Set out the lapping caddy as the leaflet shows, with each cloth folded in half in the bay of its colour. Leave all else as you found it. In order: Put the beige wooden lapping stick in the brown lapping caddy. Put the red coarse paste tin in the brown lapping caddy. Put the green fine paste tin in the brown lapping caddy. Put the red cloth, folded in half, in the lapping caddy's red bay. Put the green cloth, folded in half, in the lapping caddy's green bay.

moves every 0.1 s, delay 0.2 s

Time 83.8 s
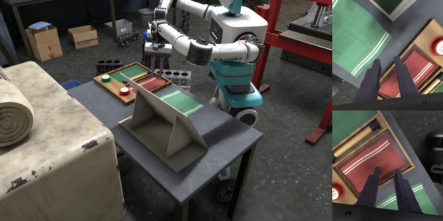C537 R487662584494600502600506503028e506595656 L488662542493600504400494497028e531599476

R499497500499497499500 L503496500499497498500
L501499500
R500500500
hold
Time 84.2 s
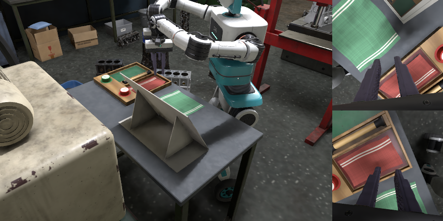C537 R485659584500600499599500514028e506597657 L491659543500600501401500487028e530596479

R500501500
R504503497500503500500 L500503497500503500500
R510507493500506500500 L501507492500506500500
R517511488501510500500e499497493 L502511487500510500500
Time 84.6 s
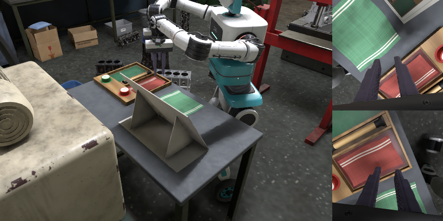C537 R485659584500600500599500513028e506597657 L491659543500600501401500487028e530596479

R523514484501514500500 L503515484500514500500
R526516482500516500500 L503518482500516499500
R528518480499516500500 L502518482500517500500
R528518479499517500500 L503519483500517500500
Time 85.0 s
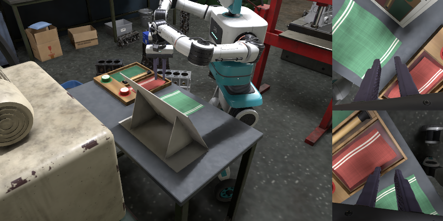C537 R494665578500600501600500495028e505596653 L492665537500600501400500505028e532600474

R529517478500517499500 L504519483500517500500
R528518477500517499500 L505518484500517500500
R526519476500517500500 L504517484500516500500e509507488
R527519475500517500500 L504518485500516500500e509505489
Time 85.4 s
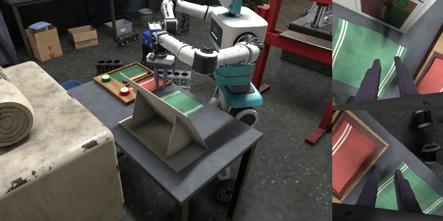C537 R507673569500600500595500470028e503598645 L493673529501600501405500531028e536605468

R528519474499517500500 L505518485500517500500
R526519474499517500500e501504470 L505518486500517500500
R525518474499517499500e503504468 L504518487500517500500
R523517474500516499500 L505518488500516500500
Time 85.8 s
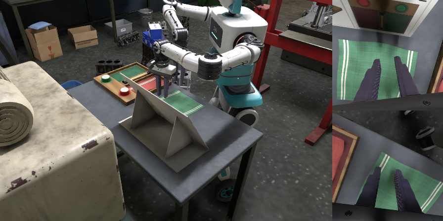C537 R519681558500600500584500446028e503600631 L495681522501600501416500555028e540608463

R520516476500515500500 L506517490500514500500
R515512480499511500500 L505512494500511500500
R511508486499507500500 L503507496500507501500
R506504493499504500500 L501503499500504501500
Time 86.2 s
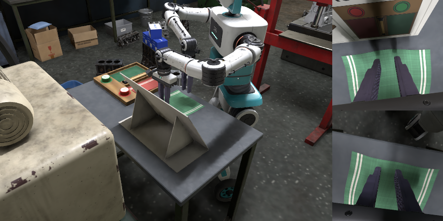C537 R529689547500600501569500428028e505602616 L498689517501600501432501573028e544612459

hold
L500500500
hold
R500501500 L500501500
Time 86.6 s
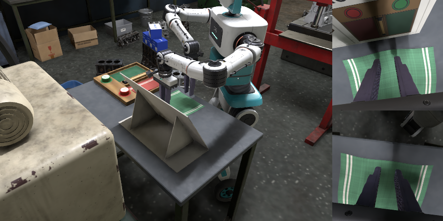C537 R531690544500600500565500424028e506604612 L498690517500600501436500576028e545613458

R499509501 L500508500
R498517502 L500516501
R498519501 L500520501
R499517500 L500518501
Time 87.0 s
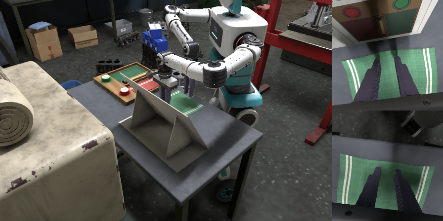C537 R531693544500600500565500424028e506605612 L498693517500600500435500576028e545614458

R499512500 L501512500
R500505500500500500496 L500506500500500500496
R500503500 L500504500
R500504500500499500490 L500504500500499500490
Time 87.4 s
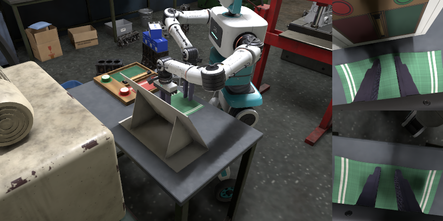C537 R530699544500600500565500424028e505609612 L498699517501600500435500576028e544617459

L500504500500499500490
R500503500500500500490 L500504499500500499491
hold
R500503501500500500495 L500504499500500500491
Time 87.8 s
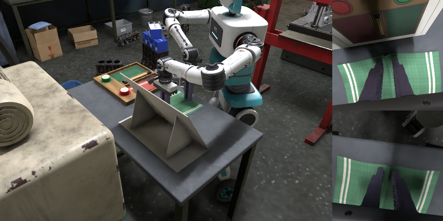C537 R530699544500600500566500425011e505609612 L498699517500600500435500576019e544618459

R500503501500500500495 L501504499500500500491
R499503501 L501504499500500499495
hold
hold
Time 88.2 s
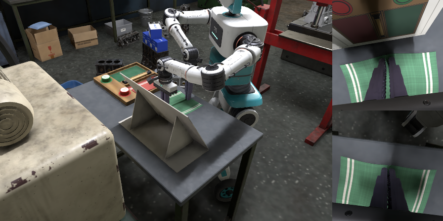C537 R530699544500600499566500425003e505609612 L498699517500600500435500576003e544618459

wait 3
R499500500 L499500500500500500500
hold
L500501500
hold
hold
